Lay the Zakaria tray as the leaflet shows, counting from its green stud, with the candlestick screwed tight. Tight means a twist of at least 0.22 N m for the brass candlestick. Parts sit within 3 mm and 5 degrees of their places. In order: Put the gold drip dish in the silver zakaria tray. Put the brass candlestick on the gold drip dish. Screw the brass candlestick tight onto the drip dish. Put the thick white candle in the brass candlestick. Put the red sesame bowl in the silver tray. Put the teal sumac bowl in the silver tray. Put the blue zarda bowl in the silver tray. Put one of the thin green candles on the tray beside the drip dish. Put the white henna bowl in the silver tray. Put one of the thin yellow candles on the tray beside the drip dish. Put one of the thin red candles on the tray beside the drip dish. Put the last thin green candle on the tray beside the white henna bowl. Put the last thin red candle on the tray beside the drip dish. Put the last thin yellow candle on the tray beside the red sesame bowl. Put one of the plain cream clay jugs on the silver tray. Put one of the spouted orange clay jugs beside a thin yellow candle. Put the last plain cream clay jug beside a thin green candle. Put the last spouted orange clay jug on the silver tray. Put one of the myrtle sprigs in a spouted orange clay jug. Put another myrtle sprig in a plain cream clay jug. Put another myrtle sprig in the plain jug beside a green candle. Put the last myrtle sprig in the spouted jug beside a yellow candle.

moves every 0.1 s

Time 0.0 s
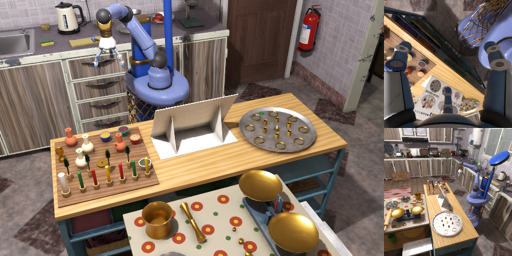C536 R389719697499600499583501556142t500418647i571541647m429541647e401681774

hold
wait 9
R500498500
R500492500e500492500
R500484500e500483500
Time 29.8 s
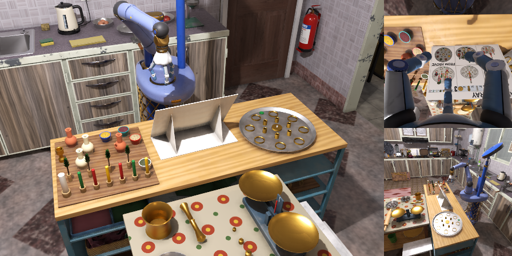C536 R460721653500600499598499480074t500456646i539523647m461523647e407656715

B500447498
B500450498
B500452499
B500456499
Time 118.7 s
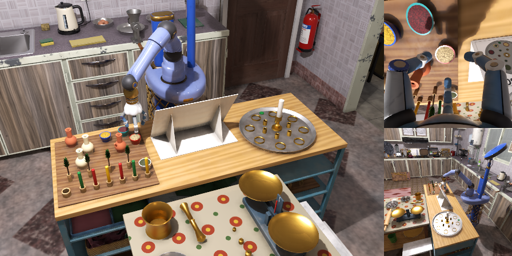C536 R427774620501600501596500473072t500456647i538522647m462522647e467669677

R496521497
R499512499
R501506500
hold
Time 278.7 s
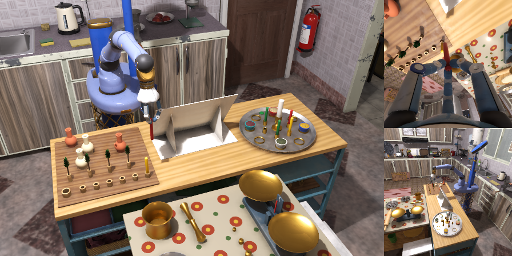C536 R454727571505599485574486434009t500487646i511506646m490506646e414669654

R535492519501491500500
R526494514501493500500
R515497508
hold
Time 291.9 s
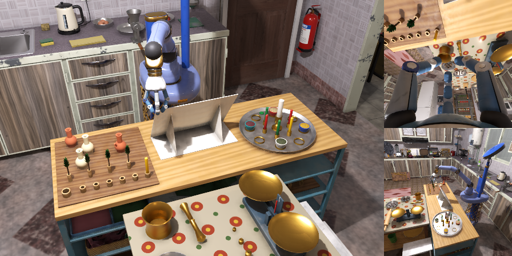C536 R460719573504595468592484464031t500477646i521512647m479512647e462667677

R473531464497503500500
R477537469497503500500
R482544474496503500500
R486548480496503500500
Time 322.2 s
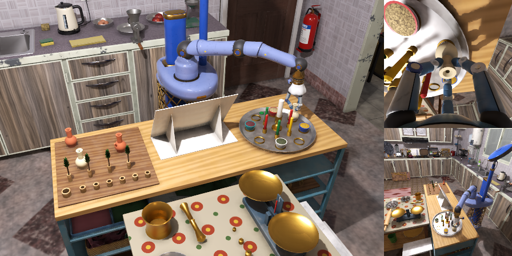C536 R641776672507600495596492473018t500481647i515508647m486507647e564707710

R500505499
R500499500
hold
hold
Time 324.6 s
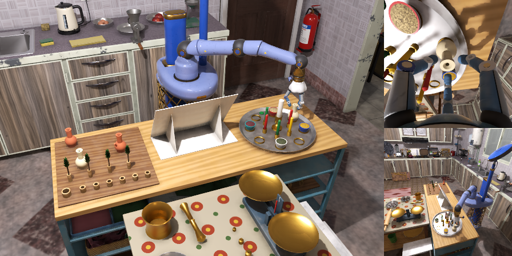C536 R641770672507600495596492473046t500469647i527516647m473515647e563705711

R480471499500506500500
R465475499501512500500
R453480500501516501500
R448484500501518501500
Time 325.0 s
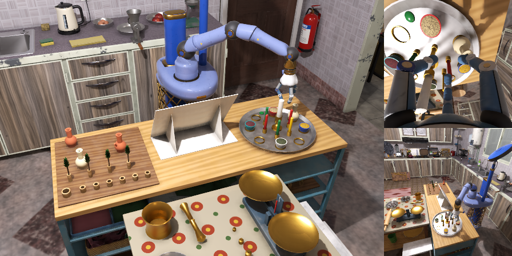C536 R625760672506600494589492455046t500469647i527516647m473515647e553681712

R447488500501518501500
R446491499501518501500
R446493500501519501500
R446494500501519501500
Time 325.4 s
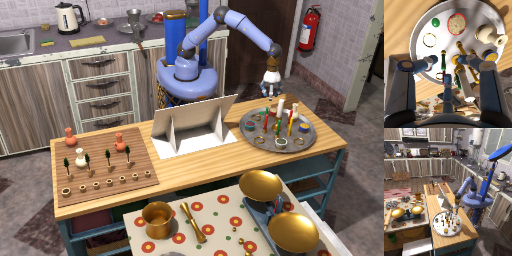C536 R602757672505600493573492432046t500469647i527516647m473515647e538663717

R446494500501519501500
R446494499501519501500
R446495499501519501500
R447496499501518501500
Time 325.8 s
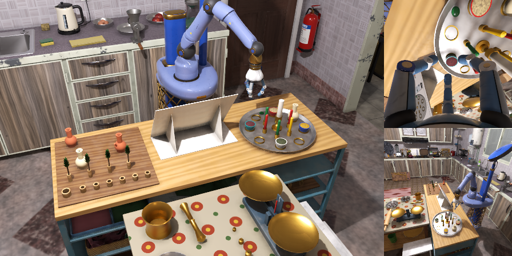C536 R578754672503600493552492415046t500469647i527516647m473515647e524652722

R446496498500519501500
R447497497500519501500
R446497495501519501500
R447496493501518501500
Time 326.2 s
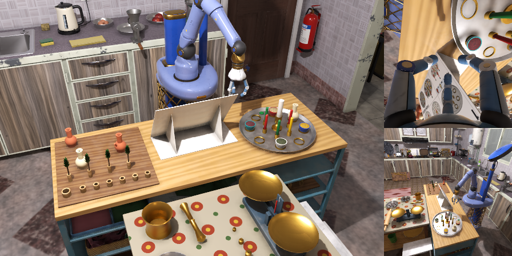C536 R555753670501600492526492404046t500469647i527516647m473515647e512646728

R447496493500519501500
R447497492500519501500
R448497490500518501500
R448497487499518501500
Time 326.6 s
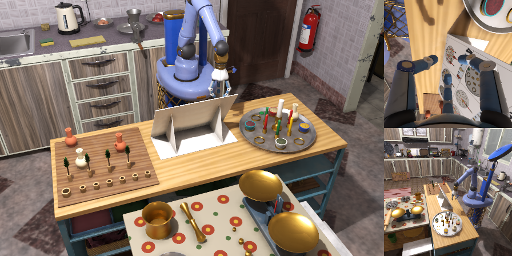C536 R532751667499600492499492400046t500469647i527516647m473515647e503643732

R448497486499519501500
R449497485499519501500
R450497484499518501500
R449497482499519500500
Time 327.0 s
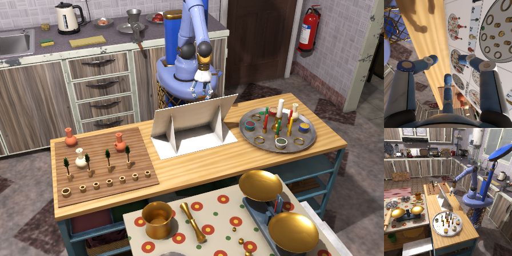C536 R510750660497600491471491405046t500469647i527516647m473515647e497642732

R449497481499519500500
R450498480499519500500
R451498478499518501500
R452498477498518501500
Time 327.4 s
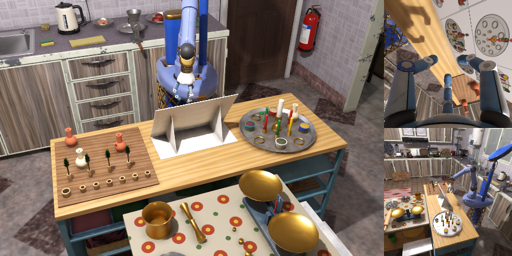C536 R487749651495599491445490417046t500469647i527516647m473515647e496643727

R453498476498518500500
R453498474498518500500
R453498472498519500500
R454498472497519500500e500513469
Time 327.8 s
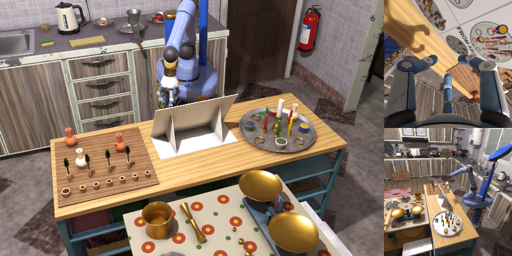C536 R467748640494599491424489436046t500469647i527516647m473515647e496647716

R454499472497518500500
R455499471498518500500
R455500470497519500500
R456501470497518500500
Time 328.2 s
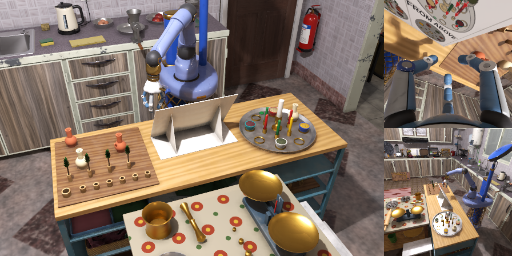C536 R447748628492599490409488459046t500469647i527516647m473515647e493655701

R456501471497518500500
R455503470497518500500
R455506470497518500500
R456508470496518500500
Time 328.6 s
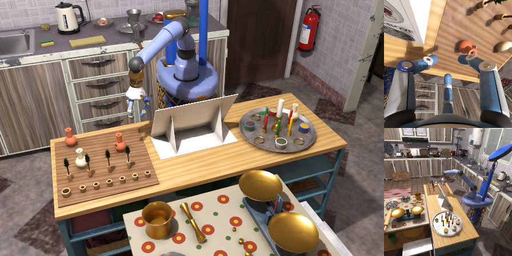C536 R427750615489599490402488485046t500469647i527516647m473515647e484667686

R456512471496519500500
R458517472496519500500
R465523476497515500500
R478526484497507500500
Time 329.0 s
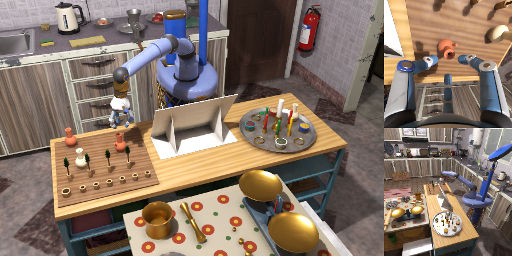C536 R411759605488599490401489510046t500469647i527516647m473515647e470685676

R488524491498503500500
R496516496
R500510498
hold
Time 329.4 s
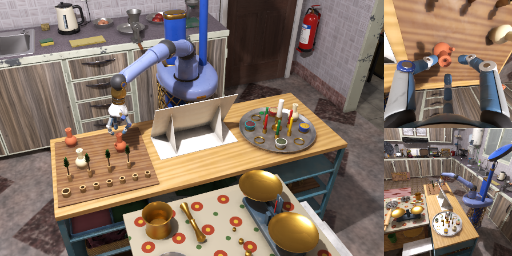C536 R409765603488599489401489511046t500469647i527516647m473515647e466691674

hold
hold
R501508501
R502516502
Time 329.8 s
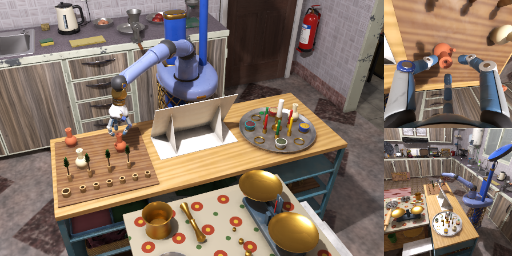C536 R409768604488599488401489511046t500469647i527516647m473515647e467691674

R501520501500499500500
R501521501
R500517500
R500510500499500500500
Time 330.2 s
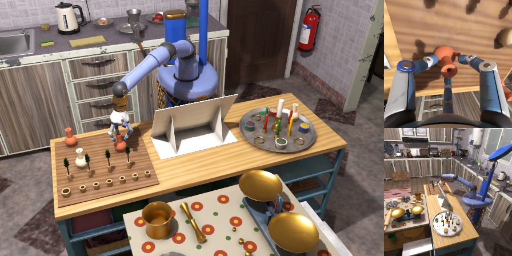C536 R409775604488599488401489510046t500469647i527516647m473515647e467693673

R500504500
hold
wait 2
Rt500503500i497498500m503499500
Rt500505500i496497500m504498500
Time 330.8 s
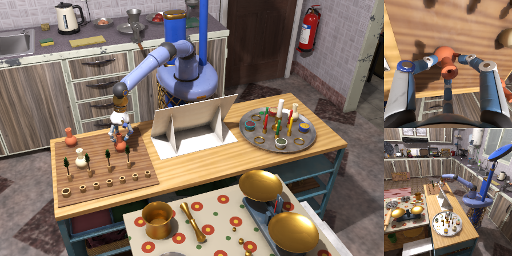C536 R409776604488598487401489511045t500469647i526515647m473515647e467693673

Rt500505500i496497500m504498500
Rt500505500i495497500m504497500
Rt500505500i495497500m504497500
Rt500505500i495497500m504497500
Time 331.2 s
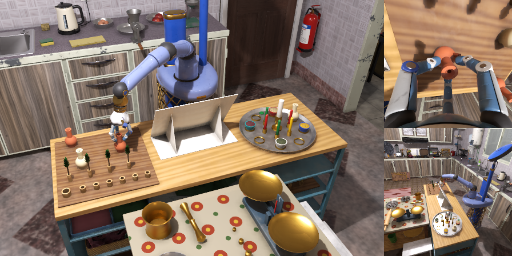C536 R409776604488598487401489511033t500476647i521512647m478512647e467693673

Rt500505500i495497500m505498500
Rt500505500i495497500m505498500
Rt500505500i495497500m505498500
Rt500503500i497499500m504497500
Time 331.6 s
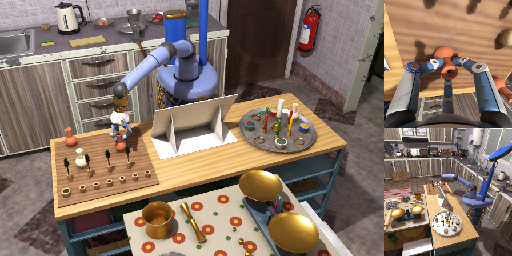C536 R409776604488598487401489511022t500481647i516509647m483510647e467693673

Rt500501500i498499499m501499500
Rt500506497i492495495m507496496
Rt500510495i486492492m512493493
Ri487492493
hold
R500498501
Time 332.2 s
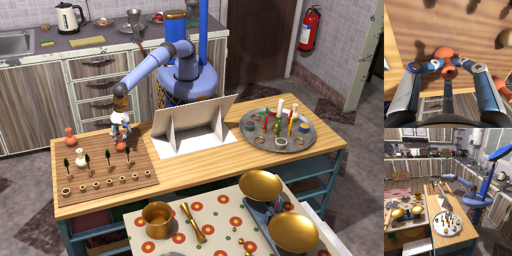C536 R409776604488598488401489511019t500483646i515509646m485509646e467693673

R501494502500499501500
R504489505
R510484513501496500500
R516479521501493499500t500510496m512493494
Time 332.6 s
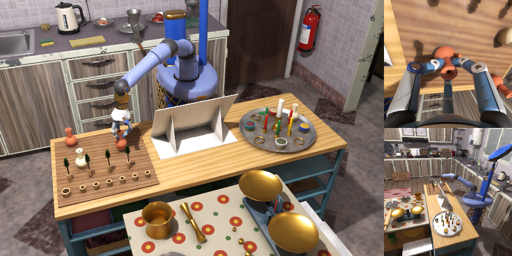C536 R411772606487598487401488508019t500482646i515508646m485509646e470688675

R523476528501492499500t500511495i486492493m513492493
R528473532502490500500t500512494i485491491m515491491
R531473531502489500500t500513494i484490491m516491491
R533473530502490499500
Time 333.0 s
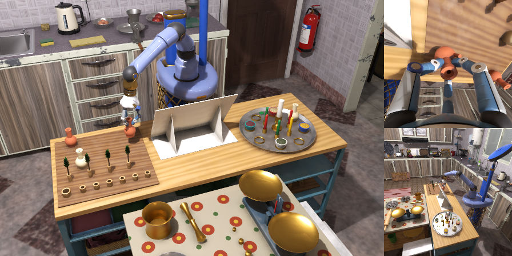C536 R423761619489598486401488493018t500483646i515508646m485509646e480670685

R535474529502490499500
R537475527502489499500e522471531
R540476524502489499500
R542478521502490499500
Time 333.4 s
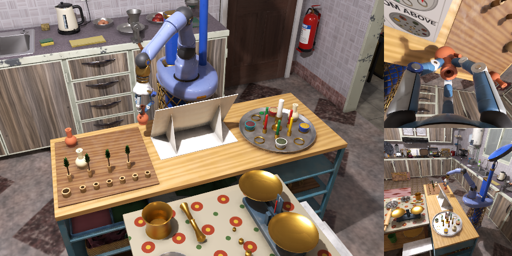C536 R439750630492599486403489477018t500483646i515508646m485509646e489656699

R544479518502490499500
R546481515502489499500
R547483512502489499500
R543486509502491500500
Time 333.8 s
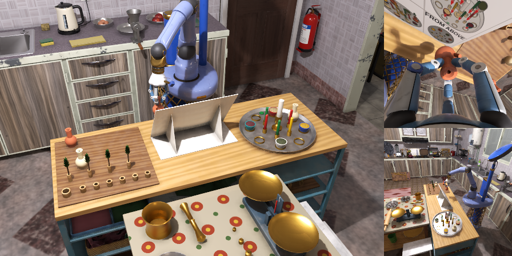C536 R458742637495599486408490462018t500483646i515508646m485509646e494648713

R537489506501492500500
R528491503501494499500
R515495502501497499500
hold
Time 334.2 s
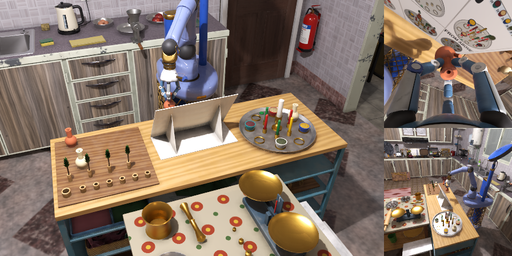C536 R470739638496599487412490454018t500483646i515508646m485509646e496646719

R501500500
hold
hold
hold
Ri484492492m515490491 B500502500
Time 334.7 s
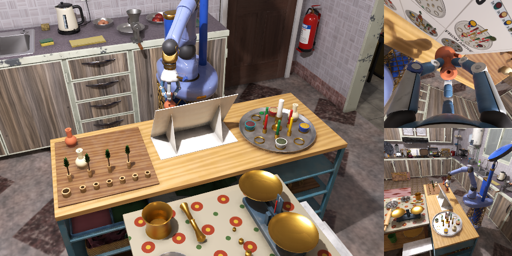C536 R471739638496599487412491454018t500483646i515508646m485509646e496646719

B500507500
B500514500
B500521500
B500527500
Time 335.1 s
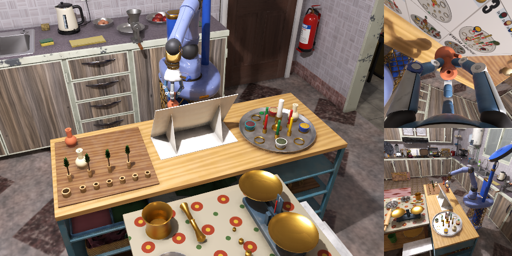C536 R476739640496599487412491454018t500483646i514508646m485509646e502646721

B500534500
B500540500
B500544500
Ri485491492 B500548501
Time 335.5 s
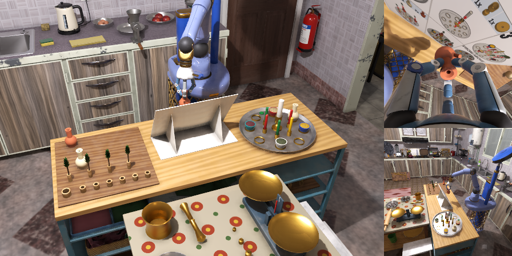C536 R492739646496599487412491454018t500483646i514508646m485509646e517646726

B499552501
B499554500
B500554500
B500554500
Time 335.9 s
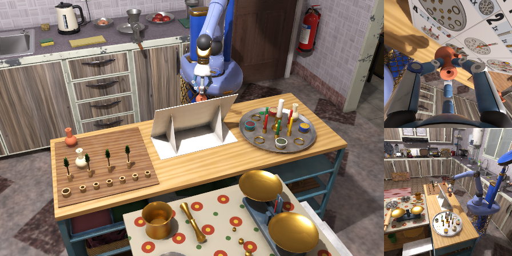C536 R513739653496599487412491454018t500483646i514508646m485509646e539646734

B500553500
B500551501
B500548501
B500543500
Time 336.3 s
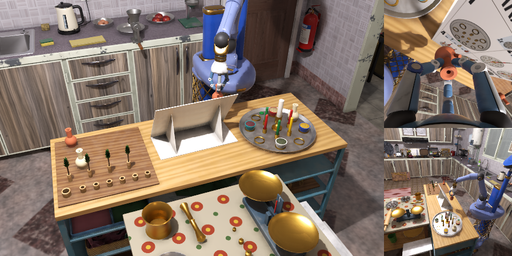C536 R535739661496599487412491454018t500483646i514508646m485509646e560646741

B500538500
B500532500
B500526500
B500519500
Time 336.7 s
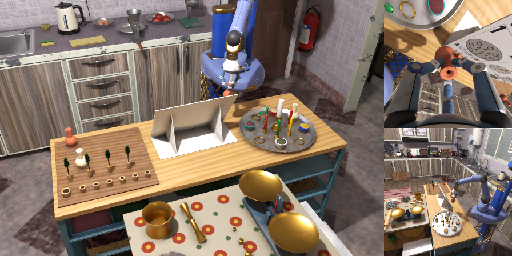C536 R548739665496599487412491454018t500483646i514508646m485509646e573646746

B500512500
hold
hold
hold
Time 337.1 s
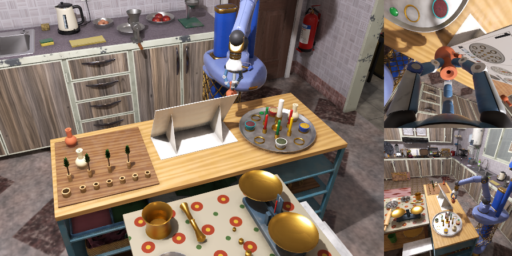C536 R551739666496599487412491454018t500483646i514508646m485509646e576646747

hold
R501498500i486490492m516491491
R503495496500499500500
R508491492500497500500
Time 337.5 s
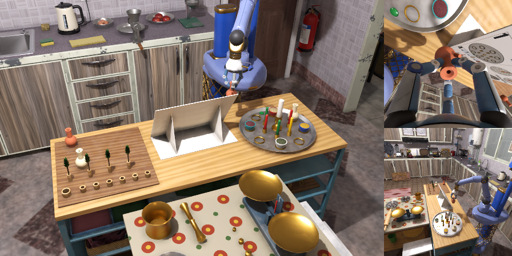C536 R551738666496599487412491454018t500483646i515508646m485509646e576646746

R516491483500494500500
R524493475500492500500
R530497467500491500500
R535499463500490499500
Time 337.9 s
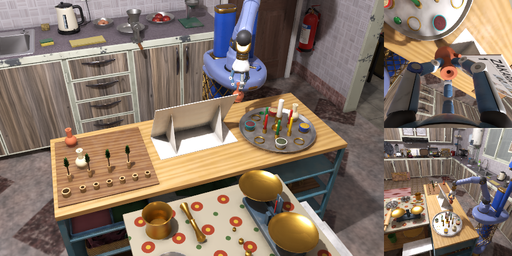C536 R561735655498599487418491444018t500483646i515507646m485509646e580649740

R537501462500489499500
R538503463499489499500
R540504466499489499500t500514493i485492492m515490491
R542505469499489499500
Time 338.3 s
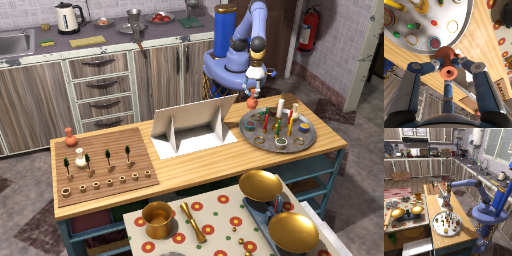C536 R578737640501599488427492432018t500483646i515507646m485509646e585658727

R545506472499489500500
R547507476499489500500
R549507480498489499500
R550508483498489499500
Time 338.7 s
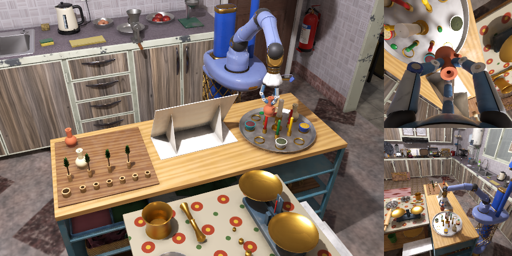C536 R598740629503599488440492421018t500483646i515508646m485509646e592667718

R550510488499489499500
R551511491499489499500
R550515493499489499500
R548520494498489499500
